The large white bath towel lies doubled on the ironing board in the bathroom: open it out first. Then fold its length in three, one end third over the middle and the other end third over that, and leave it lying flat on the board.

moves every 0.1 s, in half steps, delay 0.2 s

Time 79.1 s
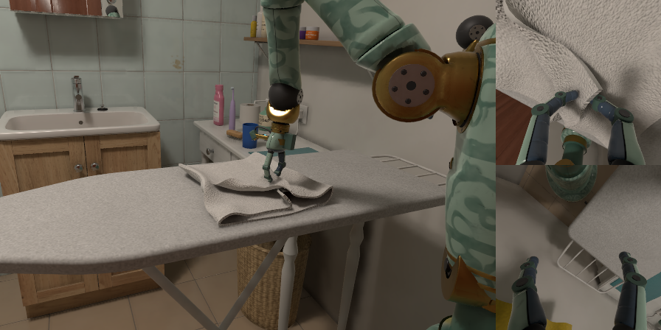C519 R615536444500600500406500534083t500450596i500549597e665519415 L517569425490599488560515578006t500512595i500495595e517468406

hold
hold
Li500501500
Lt500491497i500513494
L502496496t500478487i500529478
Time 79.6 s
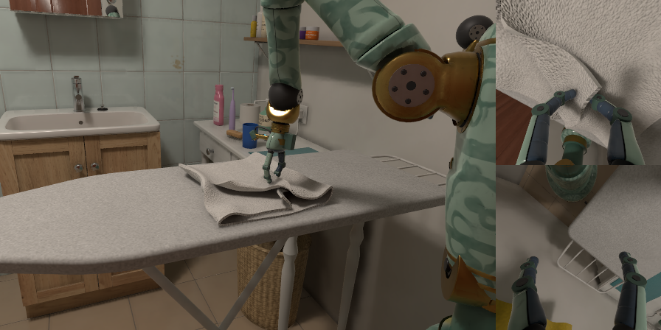C519 R615536444500600500406500534083t500450596i500549597e665519415 L516569425490599488560515578007t500512596i500493596e517468406

Lt500469474i500535457
L502494496t500469469i500534449
L500488496500498496500i500534451
L497484492501496487500t500470471
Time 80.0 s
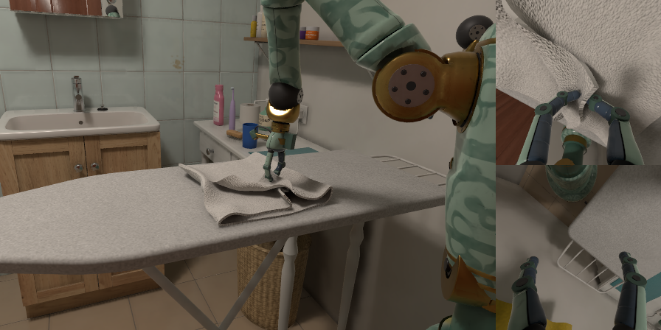C519 R615536444500600500406500534083t500450596i500549597e665519415 L517569425490599488560515578000t500507594i500497594e517468405

L493478486504496480500t500473474i500534455
L492472479503494473500
L492468474504492467500
L492466474505492465500
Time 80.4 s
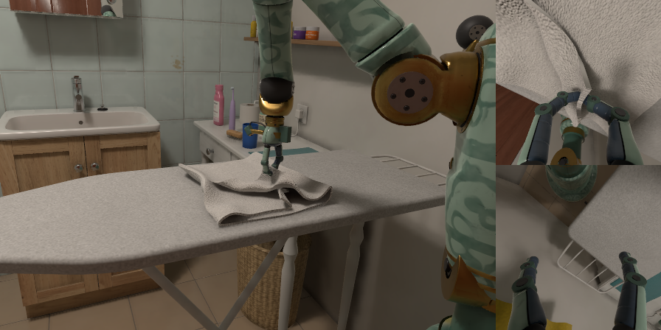C519 R615536444500600500406500534083t500450596i500549597e665519415 L515564422505599490559505581000t500505592i500498592e511468391

L491464470505494465500
L490458463502492466500
L491458461499492469500e493524427
L493468466499494478500e493530438
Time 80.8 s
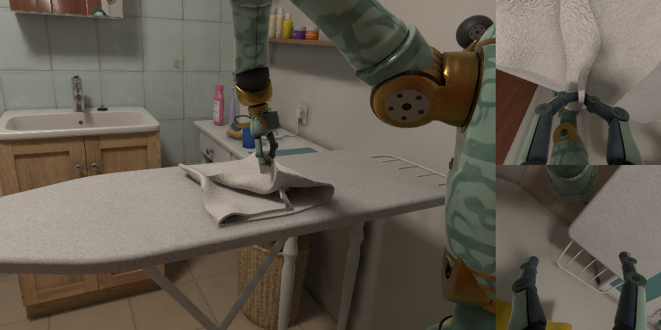C519 R615536444500600500406500534083t500450596i500549597e665519415 L514556416532595494553488584000t500504592i500498593e507472372

L495480476499496487500t500474475e494524460
L499490487
hold
hold
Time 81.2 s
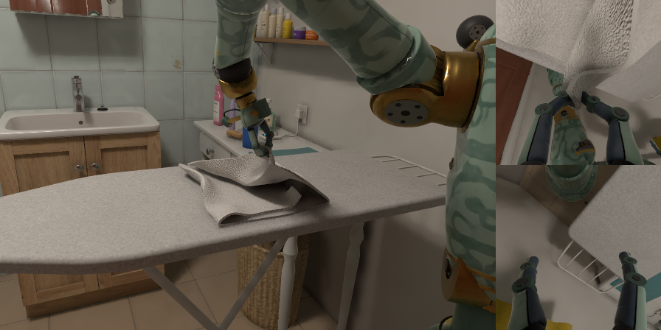C519 R615536444500600500406500534083t500450596i500549597e665519415 L513551411543590494549482586000t500504592i500498593e506477362

hold
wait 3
L506506501506496501500
L512514503514490504500
L513524501520486504500
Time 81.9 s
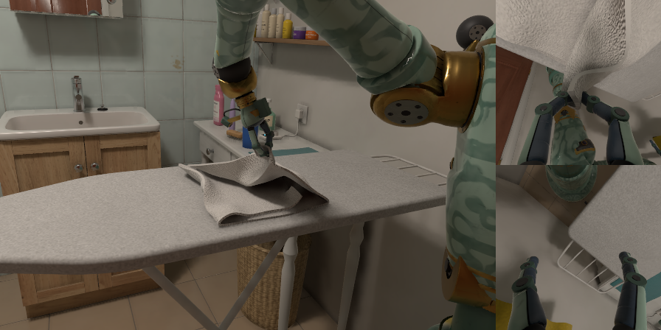C519 R615536444500600500406500534083t500450596i500549597e665519415 L513552411543590495548482586000t500504592i500498593e506477362

L511534500523484503500e501506487
L504542495520490500500
L499544488515496496500
L498538486512500497500
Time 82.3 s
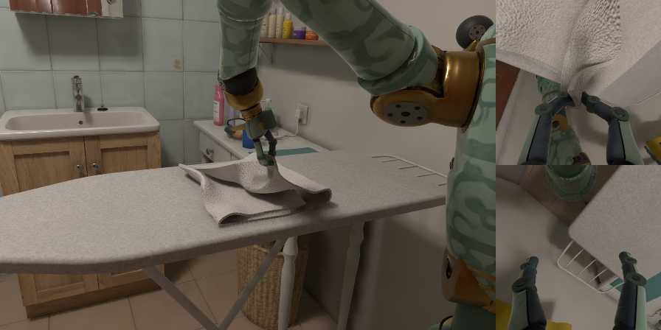C519 R615536444500600500406500534083t500450596i500549597e665519415 L515558412540591512540471587000t500504592i500498593e506479359

L497528488508500497500t500474476
L498514490
L500504496503500499500
hold
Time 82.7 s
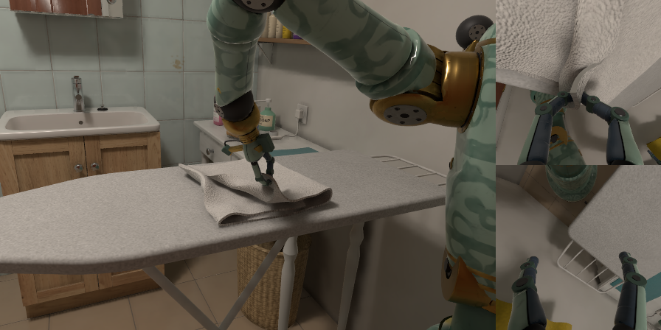C519 R615536444500600500406500534083t500450596i500549597e665519415 L514566410543588519539463584000t500504592i500498593e504484357

hold
hold
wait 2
L495504487502498501500
L489508475505496502500
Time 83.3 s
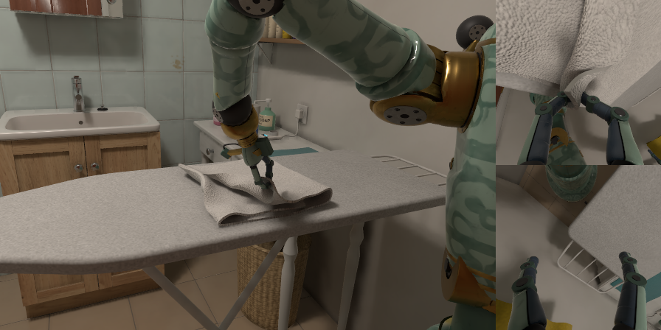C519 R615536444500600500406500534083t500450596i500549597e665519415 L514566410543588520539462584000t500504592i500498593e504485356

L486512468510494502500e510484498
L483516464510492502500e509468519
L483516469507494503500i500534454e505476518
L489510475507496503500e502488510
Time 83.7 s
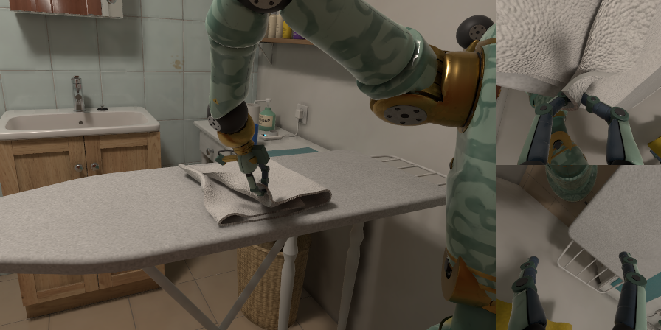C519 R615536444500600500406500534083t500450596i500549597e665519415 L511569404540587527536458583000t500504592i500498593e506482356

L494504484
hold
hold
hold
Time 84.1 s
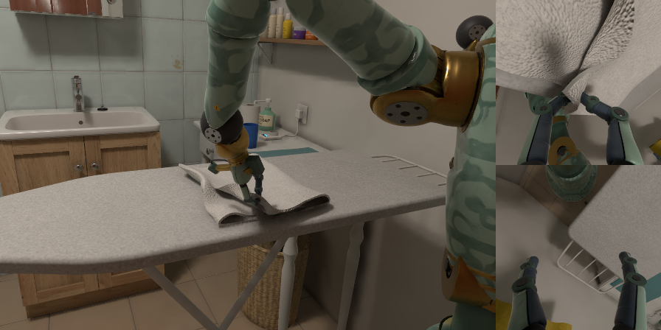C519 R615536444500600500406500534083t500450596i500549597e665519415 L509571401539587530535456583000t500504592i500498593e506480356

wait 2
L500490496498500499500e504486515
L497480497495502498500e507472527
L495472498490504498500e509468535
L489472495488504497500e509474530
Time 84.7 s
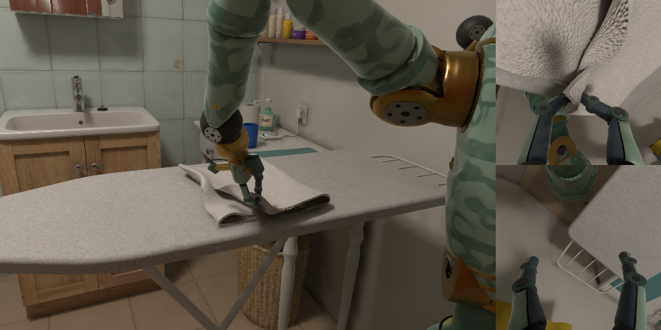C519 R615536444500600500406500534083t500450596i500549597e665519415 L509569401539587529535457583000t500504592i500498593e507477359

L482484486491502496500e504488515
L479498478e498502499
L482512477498500499500e491516490
L488522484e485526485
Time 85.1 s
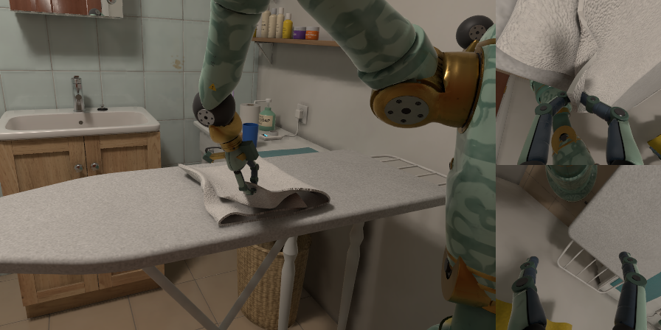C519 R615536444500600500406500534083t500450596i500549597e665519415 L506565400542588522536462585000t500504592i500498593e508474363

L493524490e486526487
L498518495e488520497
L502510496e494512499
L501502498
